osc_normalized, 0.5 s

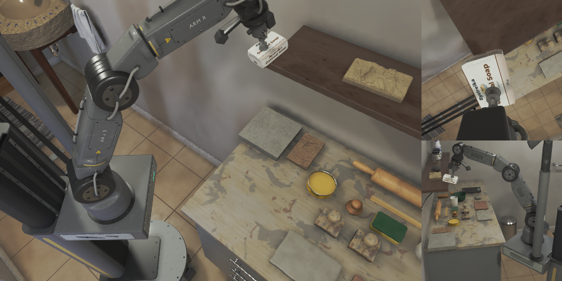R 558 244 515, 31 15 -94, 54 -84 5, 0. Base. Camera 448 -401 1013, -5 58 -82, 100 0 -6

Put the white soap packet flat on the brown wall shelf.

[0.234, 0.129, -0.030, -0.109, -0.056, 0.345, 1.00, 0.000, 0.000, 0.000]
